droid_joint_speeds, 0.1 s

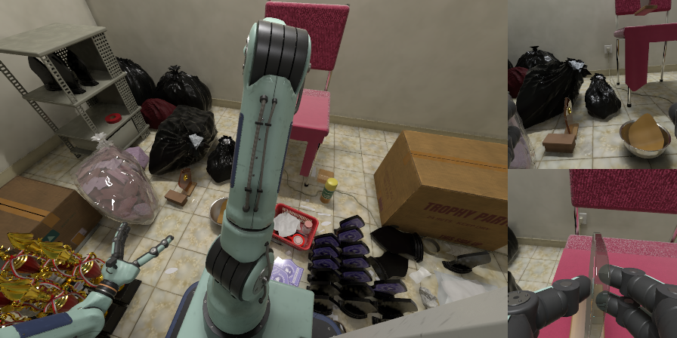R joints 115 7 42 88 -58 20 136, 173 -994 703, 7 -82 -57, -100 -6 -3, 4, tips 0 -11 176, 15 16 178, -15 15 177. L joints -21 78 1 103 93 75 -114, 468 -308 353, 2 -99 -11, -100 -2 -2, 152, tips 0 93 177, 15 -90 178, -15 -91 178. Torso joints 10. Camera -10 -78 1095, 17 -65 -74, -97 -26 0

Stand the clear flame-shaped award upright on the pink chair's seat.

[-0.06, 0.44, -0.13, -0.60, 0.13, 0.21, -0.53, 1.00, 0.000, 0.000, 0.000, 0.000, 0.000, 0.000, 0.000, 0.000, 0.000, 0.00, 0.00, 0.00, 0.00, 0.00, 0.00, 0.00, 0.00, 0.000, 0.000, 0.000, 0.000, 0.000, 0.000, 0.000, 0.000, 0.000, -0.001]
